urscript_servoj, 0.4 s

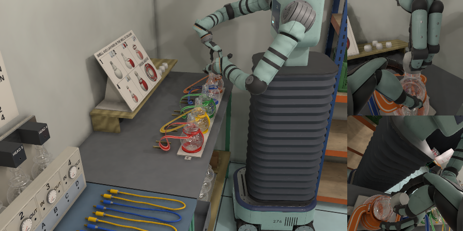R joints 55 50 -63 102 136 -96 -55, 344 -128 983, 0 0 -100, -76 65 0, 28, tips 12 18 104, 19 57 105, 5 59 105. L joints 30 20 -59 98 47 -39 64, 351 -120 921, -27 -68 -68, -90 43 -7, 69, tips 12 1 105, 20 -80 105, 5 -80 105. Torso joints 360. Base. Camera 397 1649 1596, 9 -88 -47, -100 -8 -5
servoj([0.9643, 0.8738, -1.0918, 1.7812, 2.3789, -1.6782, -0.9524]) # right
rq_move(167) # right
set_thumb([0.012, 0.018, 0.104]) # right
set_index([0.019, 0.057, 0.105]) # right
set_middle([0.005, 0.059, 0.105]) # right
servoj([0.5254, 0.3472, -1.0249, 1.7050, 0.8226, -0.6865, 1.1217]) # left
rq_move(37) # left
set_thumb([0.012, 0.001, 0.105]) # left
set_index([0.020, -0.080, 0.105]) # left
set_middle([0.005, -0.080, 0.105]) # left
set_torso([0.360])
set_base([0.000, 0.000, 0.0000])

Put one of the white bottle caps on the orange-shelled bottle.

servoj([0.9622, 0.8769, -1.0895, 1.7808, 2.3801, -1.6787, -0.9569]) # right
rq_move(213) # right
set_thumb([0.013, 0.038, 0.099]) # right
set_index([0.019, 0.048, 0.102]) # right
set_middle([0.005, 0.048, 0.101]) # right
servoj([0.5211, 0.3555, -1.0460, 1.6723, 0.8524, -0.5710, 1.0571]) # left
set_thumb([0.013, 0.001, 0.105]) # left
set_middle([0.006, -0.080, 0.105]) # left
set_base([0.000, 0.000, 0.0001])
